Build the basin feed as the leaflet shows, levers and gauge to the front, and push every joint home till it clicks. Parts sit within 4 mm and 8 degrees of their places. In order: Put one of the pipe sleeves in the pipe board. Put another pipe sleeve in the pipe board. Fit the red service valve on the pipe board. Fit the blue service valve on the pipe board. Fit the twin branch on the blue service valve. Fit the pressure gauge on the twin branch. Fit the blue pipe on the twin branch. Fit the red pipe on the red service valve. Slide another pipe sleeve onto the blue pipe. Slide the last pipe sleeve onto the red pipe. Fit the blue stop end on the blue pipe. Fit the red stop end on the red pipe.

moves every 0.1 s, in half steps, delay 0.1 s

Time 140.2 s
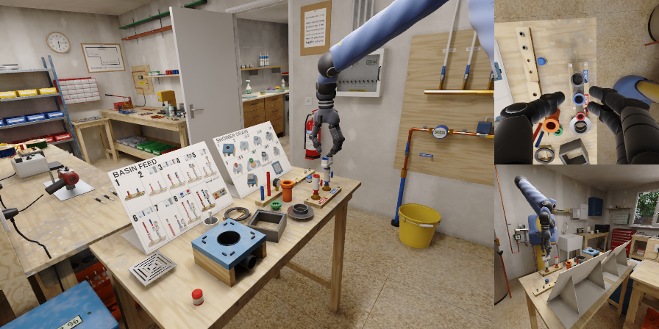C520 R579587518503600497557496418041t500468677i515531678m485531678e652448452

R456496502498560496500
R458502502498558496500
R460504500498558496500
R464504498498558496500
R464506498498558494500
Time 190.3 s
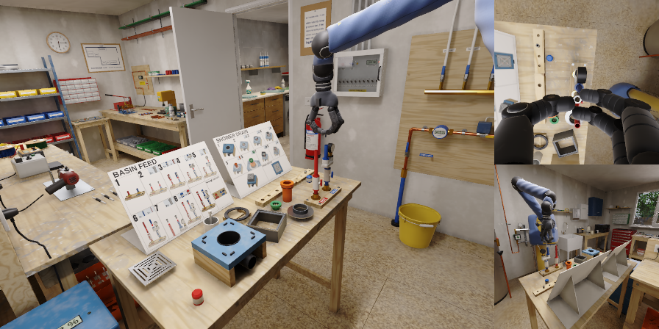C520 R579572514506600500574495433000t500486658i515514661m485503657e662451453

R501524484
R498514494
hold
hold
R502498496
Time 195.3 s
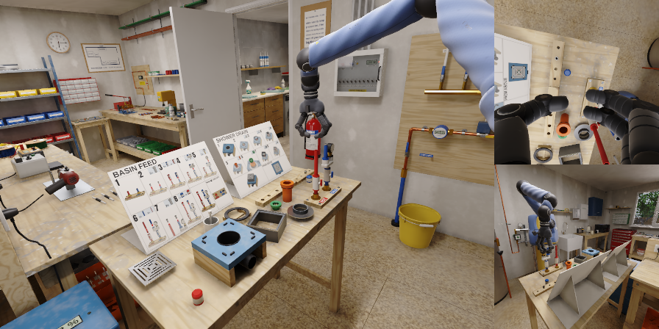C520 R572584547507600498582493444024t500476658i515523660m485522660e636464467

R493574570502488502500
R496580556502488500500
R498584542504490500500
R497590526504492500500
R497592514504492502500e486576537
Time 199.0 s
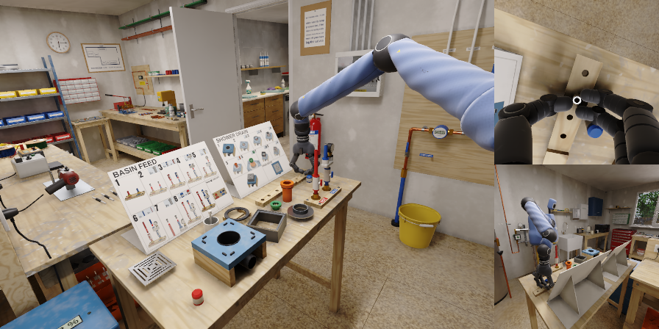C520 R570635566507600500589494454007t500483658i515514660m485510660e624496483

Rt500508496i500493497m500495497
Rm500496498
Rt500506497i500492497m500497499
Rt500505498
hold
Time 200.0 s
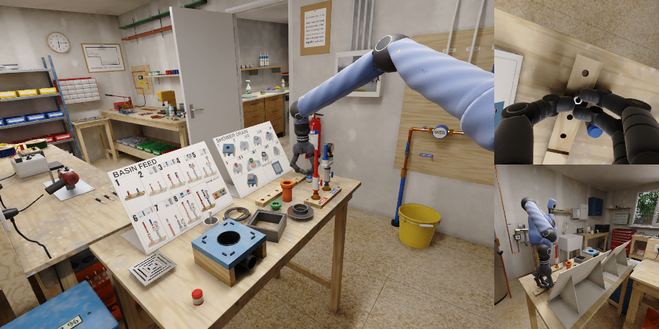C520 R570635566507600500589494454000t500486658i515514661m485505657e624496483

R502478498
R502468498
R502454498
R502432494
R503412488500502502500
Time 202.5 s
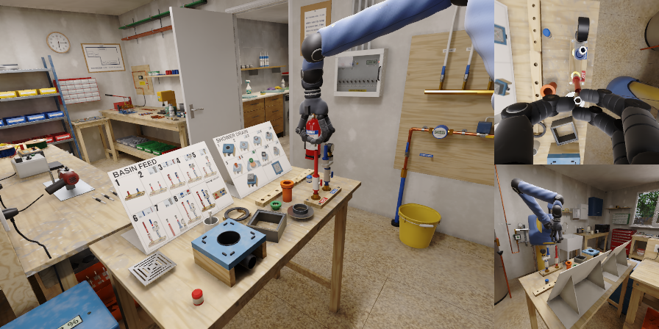C520 R564576499506600498574494433000t500486658i515514661m485504657e657455457

hold
hold
R504500494502500494500
R506502494502500490500
R504502494
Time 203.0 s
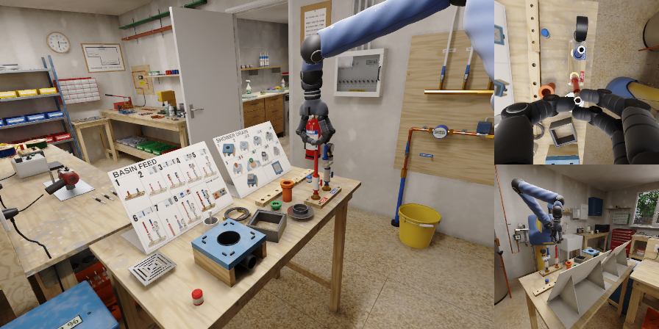C520 R565576498509600499574492433000t500486658i515514661m485504657e654454457

R502498496502500498500
hold
R504496498
hold
hold
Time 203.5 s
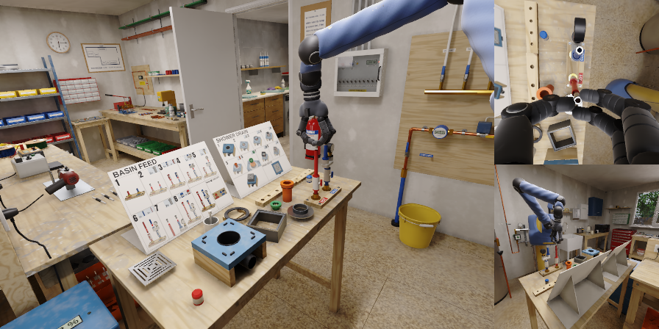C520 R565576498510599500574492433000t500486658i515514661m485504657e654454457

R500498498
R500500500t500505499i500489494
R502504500
R502506498
R502506498
R502504496t500503498i500492495m500502501
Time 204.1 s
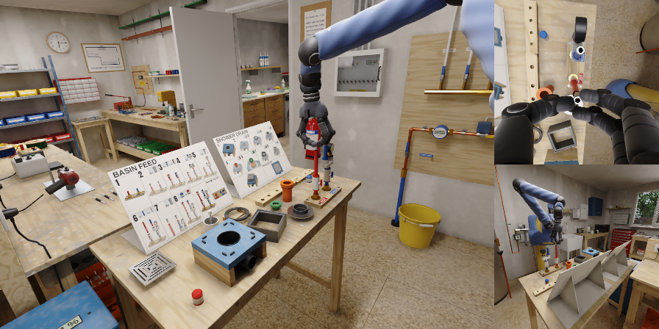C520 R565578499510599500574492433000t500486659i515513660m485504657e654455458

R502504496t500502499i500494496m500503501
R502504498
R502506498i500494497m500502501
R502496498t500504498i500493497
hold
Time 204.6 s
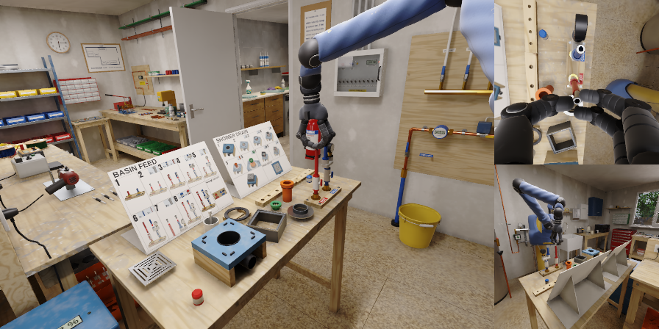C520 R565579498510599500574492433002t500485659i515513659m485506658e654455458

Ri500494498
Rm500499500
hold
hold
R500492498t500503498m500501500
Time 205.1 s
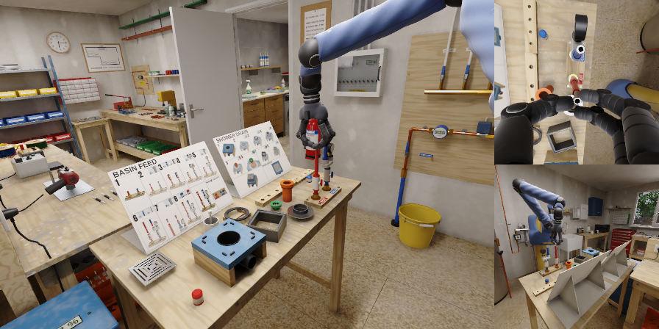C520 R565579498510599500574492433002t500485659i515513660m485506658e654455458

R500486498
hold
Ri500495498
hold
hold
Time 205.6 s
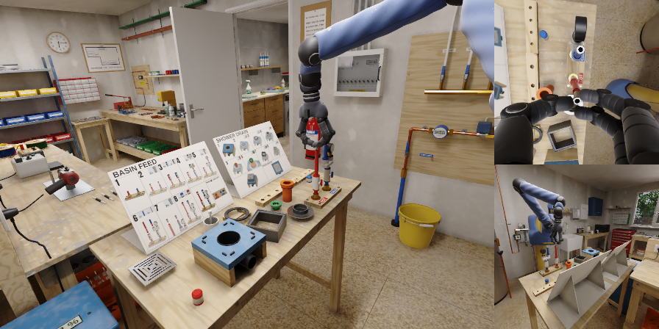C520 R565577498510599500574492433003t500485659i515513660m485507659e654454457

R506492500487500513500e530510503
R510488502475500527500e566528509
R514488505479500523500t500504498i500494497m500499500
R508494502
Ri500495498m500500501
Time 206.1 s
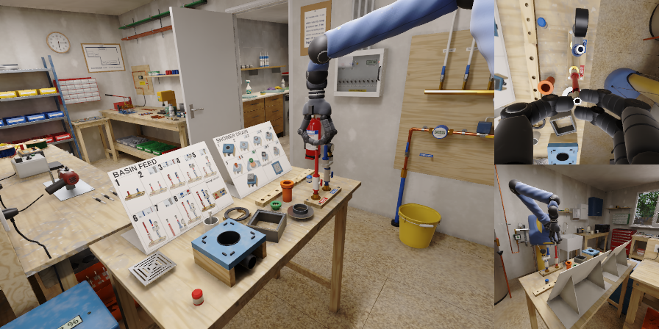C520 R566576499497599487575494434002t500485659i515513660m485507659e664458458

hold
hold
R500498498
R502502498
R502504496
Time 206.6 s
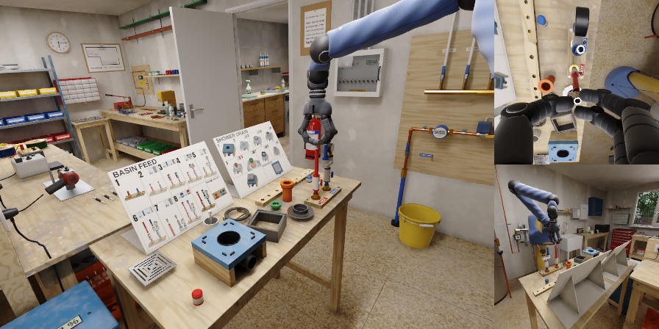C520 R566576499497599487575494434002t500485659i515513660m485507659e664458458

R502506496
R500506496
R500504498
R500502498
R500504498
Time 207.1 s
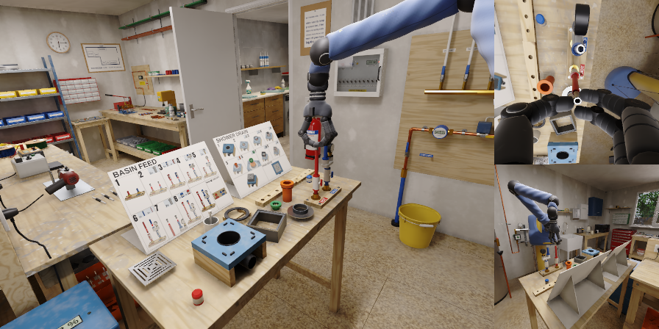C520 R566578499497599487575494434002t500485659i515513660m485507659e664459459

R500506498
R500506498
R500504498
R500504496
hold
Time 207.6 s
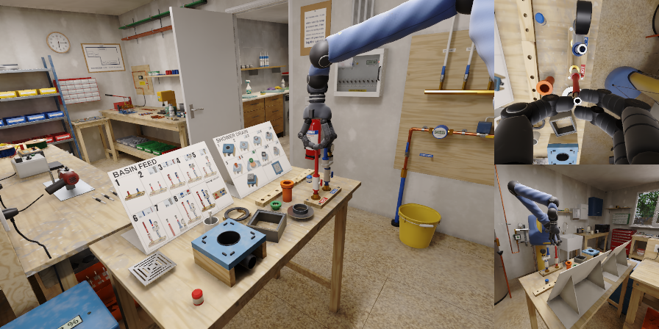C520 R566581499497599487575494434002t500485659i515513660m485507659e664460460

R502498498
hold
hold
R502500498t500503498i500496498m500500499
Rt500501500i500498500m500500499
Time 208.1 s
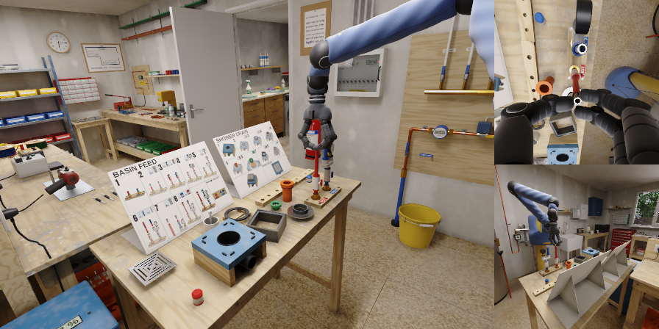C520 R566581499497599487575494434002t500485659i515513660m485507659e664460460

R502500496t500499500i500501500m500501500
Rt500498500i500502500m500503501
Rt500496500i500503499m500504501
R500496498t500495500i500504499m500505500
R500486498t500489500i500510499m500513500
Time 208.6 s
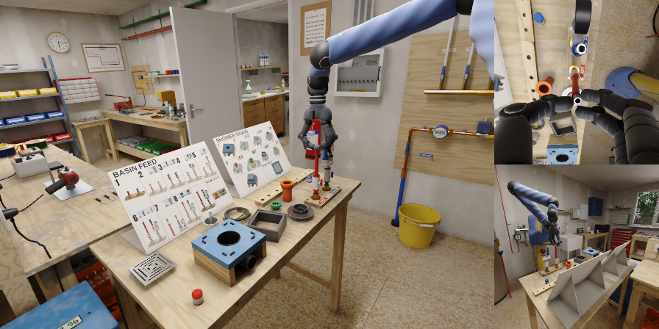C520 R566581499497599487575494434009t500482659i515516660m485510659e664460460

R500474498t500494500i500507500m500512500
R500464496i500504500m500510501
R500460494
R500466496
R502476496
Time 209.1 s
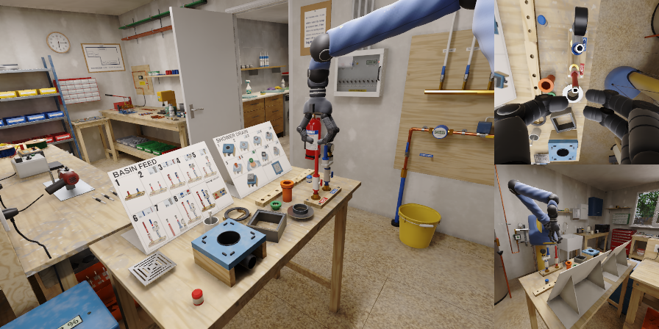C520 R566573498497599487575494434024t500475659i515523660m485522660e664457457

hold
R502494498
hold
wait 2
Rt500493507i500508507m500508507
Rt500474517i500528518m500529518
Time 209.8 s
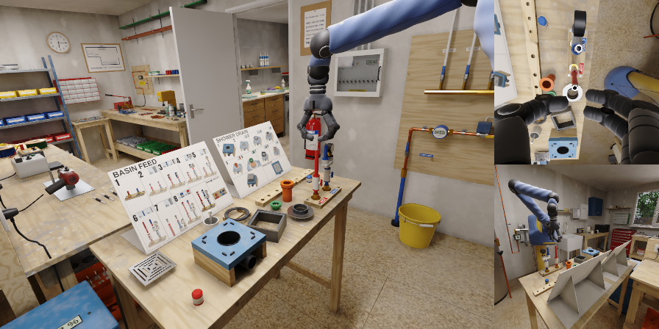C520 R566572498497599487575494434025t500475659i515523660m485522660e664456456

Rt500449520i500546520m500547520
Rt500443512i500554512m500554512
Rt500461503
Rt500478496i500520498m500520498
Ri500511497m500512497
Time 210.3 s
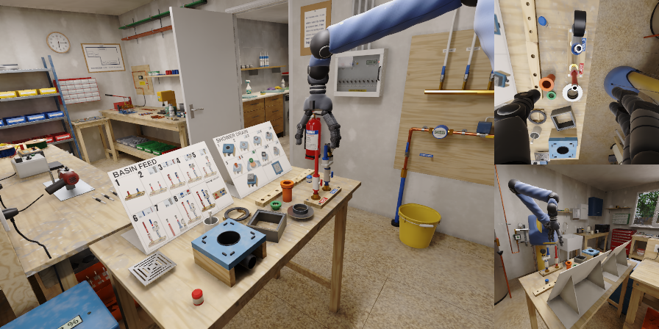C520 R566572498497599487575494434145t500414679i515582680m485582680e664456456

Rt500495498i500507498
R500494498t500504500i500499499m500499499
R498480500500504500500t500514500i500489499m500489499
R496464502500508498500i500489500m500489500
R484452511502512498500t500511499i500490499m500490499
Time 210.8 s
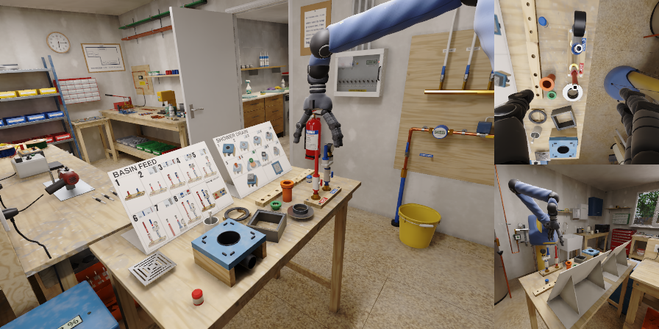C520 R566570499497599487574493433141t500418677i515581679m485581679e664454455

R469448523502518498500t500506500i500489500m500489500
R458460540502524496500t500505500i500489500m500489500
R452478554502526496500t500505500i500488500m500488500
R455502566502530496500t500506500i500488500m500488500
R463518572502534496500t500507500i500488500m500488500
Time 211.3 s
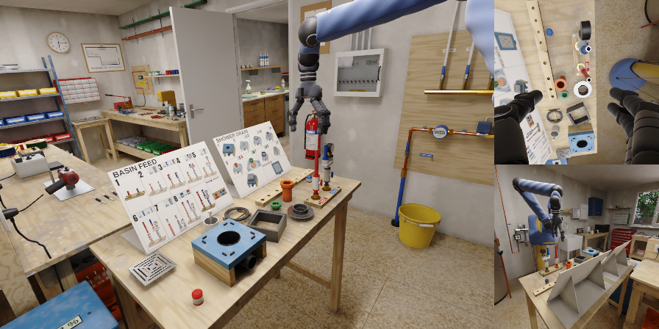C520 R556561509498599489559492419114t500429677i515565678m485565678e649453457

R479532573504538496500t500508500i500488500m500488500
R491542572506540496500t500508500i500488500m500488500
R505554574506544496500t500509500i500488500m500488500
R515566575506546496500t500509500i500488500m500488500
R527572571506548496500t500509500i500488500m500488500
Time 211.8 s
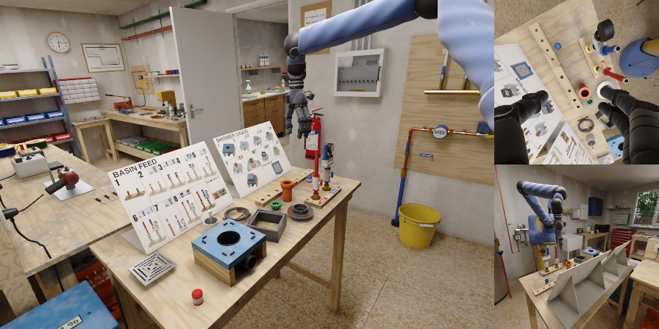C520 R552572530499600492524493403085t500440677i515547678m485548678e640465468

R537572564506550496500t500509500i500488500m500488500
R546572552506550496500t500510500i500488500m500488500
R552574544508548498500t500512500i500495500m500495500
R556582538508544498500t500512500i500495500m500495500
R557586532506540498500t500512500m500497500
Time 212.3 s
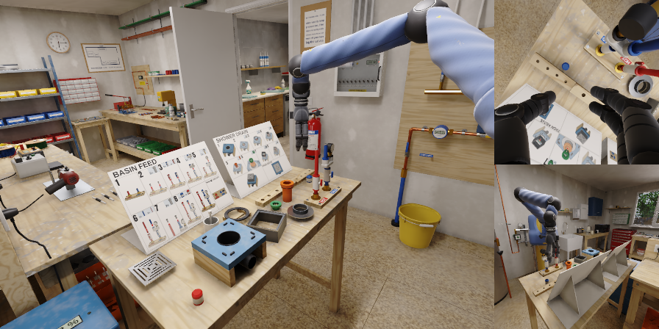C520 R562593546499600497479497402055t500455677i515533678m485533678e646480476

R547588522504534498500t500504500i500499500m500499500
R535582514504528498500t500507498i500493498m500492498
R522578505504518498500t500504500i500499500m500499500
R512568503t500507499i500496499m500496499
R506552500502502500500t500516496i500490497m500490497
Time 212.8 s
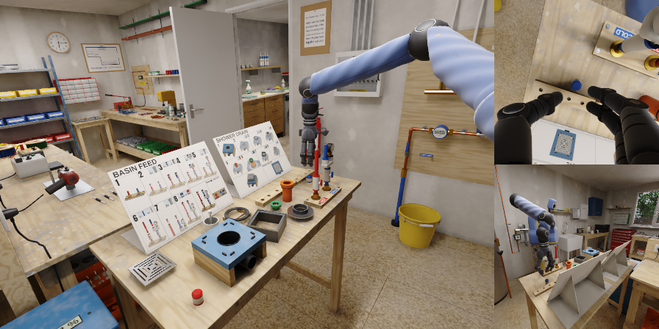C520 R572616551500600499455500411039t500466676i515528677m485528677e650492481

R504534498t500502500i500499500m500499500
R502514496i500504501m500504501
R502502496
hold
hold
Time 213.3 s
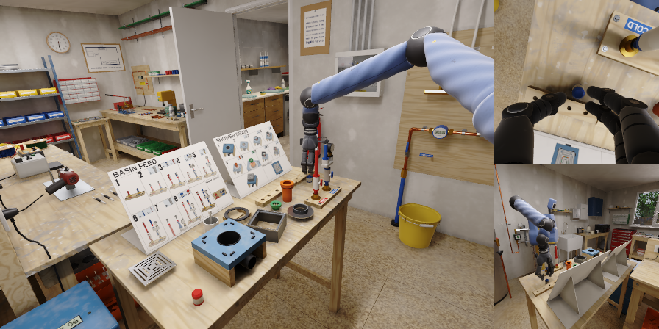C520 R573623551500600500455500411037t500469676i515529678m485529678e650494482

R498508498
R494520498
R496530500
R498532500
R500524498
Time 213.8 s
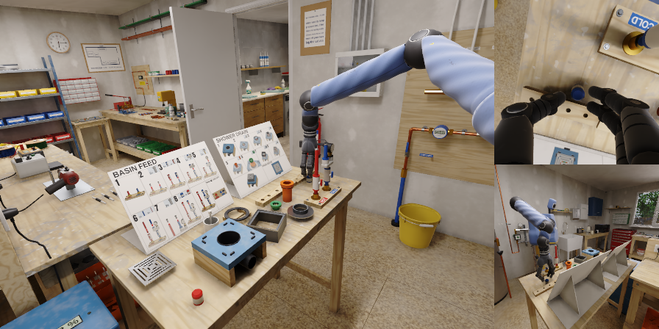C520 R572628551500600500455500411038t500469676i515530678m485530678e648497483

R502512498
R502504498
hold
hold
hold
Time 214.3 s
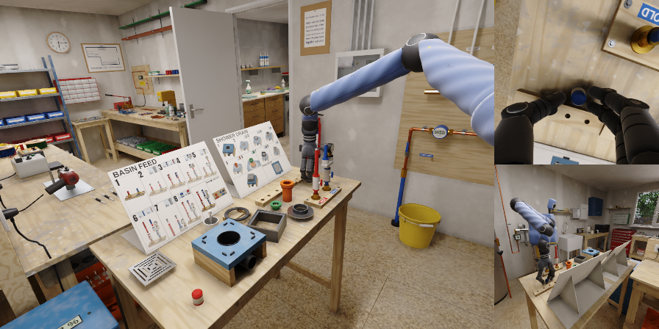C520 R572632551500600500455500411038t500469676i515530678m485530678e648498483

R500498498t500504500i500496500m500496500
R500500496
Rt500504500i500496500m500496500
Rt500504500i500496500m500496500
R502496498t500504500i500496500m500496500
Rt500504500i500496500m500496500
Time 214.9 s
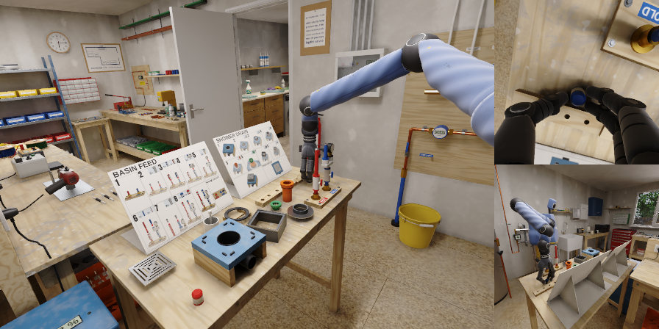C520 R572632551500600500455500411027t500475676i515524678m485524678e648498483

Rt500504500i500496500m500496500
Rt500504500i500496500m500496500
Rt500504500i500496500m500496500
Rt500499500i500501500m500496500
Ri500501500m500495500
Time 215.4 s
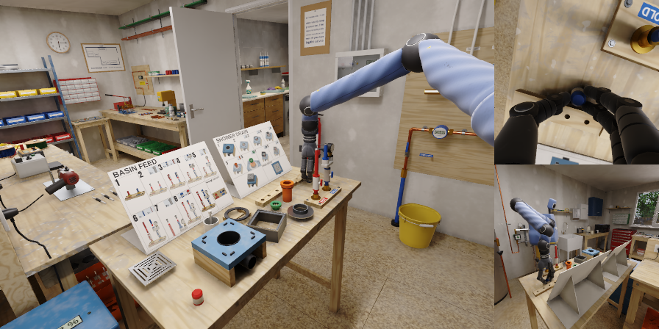C520 R572632551500600500455500411019t500478677i515521678m485520678e648498483

Rt500506498i500495499m500496499
Rt500518493i500486495m500490495
Rt500521492i500485495m500489495
Rt500521491i500484494m500486494
Ri500483494
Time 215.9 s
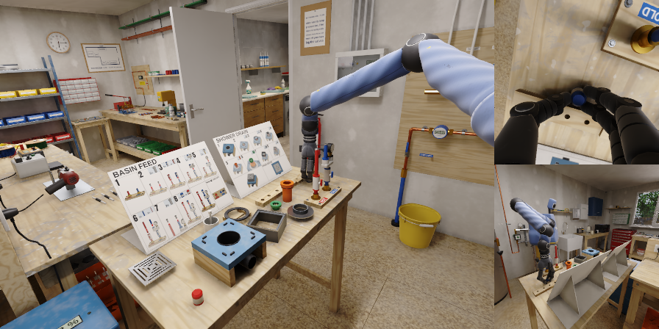C520 R572632551500600500455500411016t500481676i515520678m485518677e648498483

Rt500520491i500482493m500485494
Rt500521491
Ri500481493m500484494
Rt500522490
Ri500480492m500483493
R500494498t500523489
R500480498500498502500t500524489i500479492m500482493
R502460496500494502500e500496498
R504430494500482500500i500478491m500481492e500478492
R504410492500470500500t500525488
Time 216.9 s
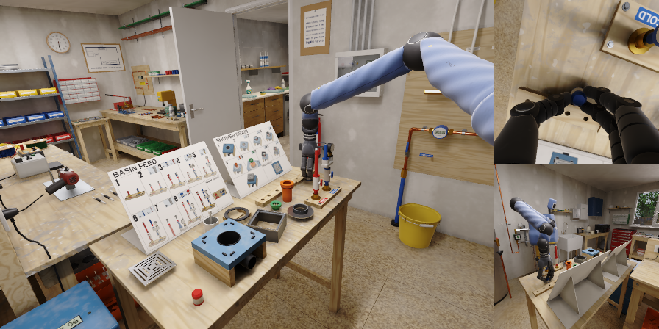C520 R572627551500600500458500409015t500481676i515520678m485517677e650494482

R504400490500462500500t500527487i500476490m500480491
R505400486500454500500m500479491
R505402482500450500500
R503408474500448500500
R501410468498446500500
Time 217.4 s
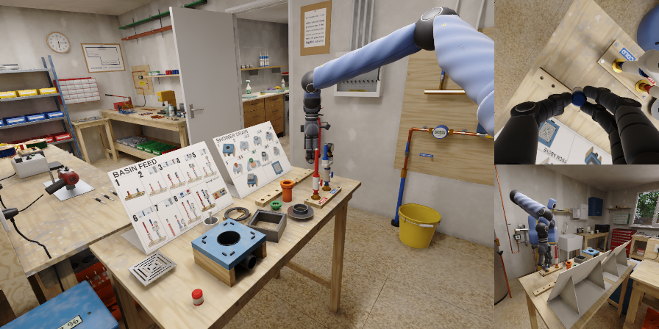C520 R573601548499600501497501400015t500481675i515520678m485517677e651476473

R506410464498446500500
R510410458500448500500
R516414453500448500500
R517420441498448500500
R515426431498450500500
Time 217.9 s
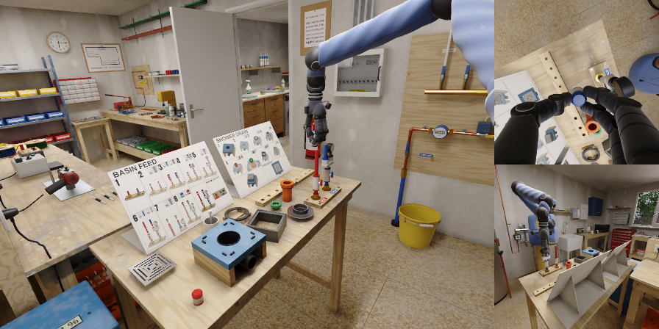C520 R575578537500600501546501411015t500481675i515520678m485517677e655456459

R513440420498456500500e524458455
R512458416498464500500e537482474
R511480428498474500500e546512498
R510498444498484500500e543532516
R507514468498492500500e527540525
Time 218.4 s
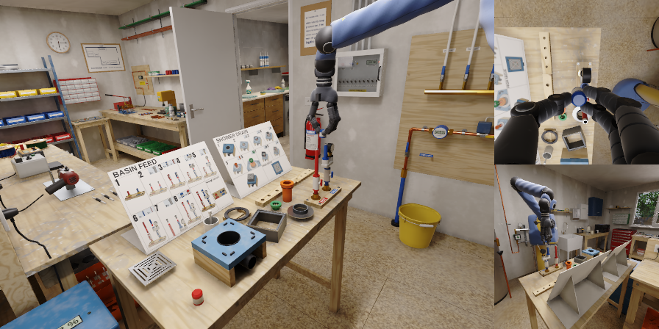C520 R578567517500600501573501432015t500481675i515520678m485517677e667452451

R503518486e511536528
R498512494e497524524
R498502496
hold
hold
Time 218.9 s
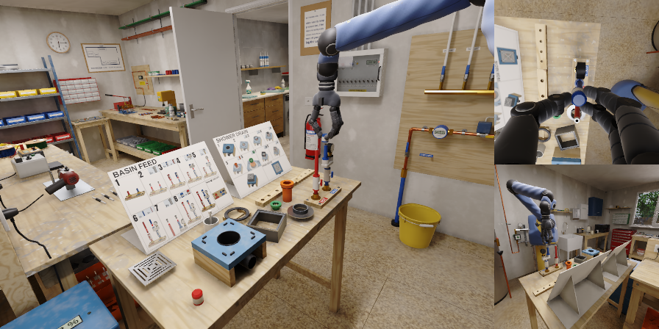C520 R578570515500600500574500433015t500481675i515520678m485517677e670456454

R502498498500500498500
R502502496500500494500
R502506494500500492500
R500506494500500494500
R500506496
